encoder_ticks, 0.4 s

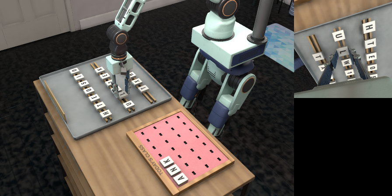R joints 7 42 4 103 -5 35 -90, 523 -35 60, 0 0 -100, 100 0 0, 41. Torso joints 405. Base. Camera 976 943 957, -38 -65 -66, -85 52 -1
2130,2522,2094,3223,1995,2448,1020,41,405,0,0,2048

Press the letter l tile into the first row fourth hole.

2038,2496,2100,3203,1997,2495,1114,30,405,0,0,2048
